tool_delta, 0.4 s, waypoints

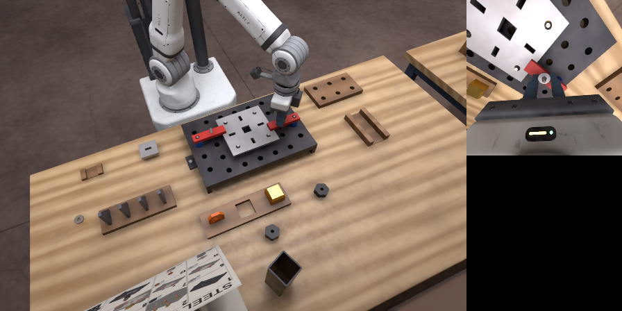R 115 649 562, 1 100 0, 38 0 93, 25. Base. Camera 1522, -4 83 55, 100 5 0

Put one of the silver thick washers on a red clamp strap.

R500500500500500500512
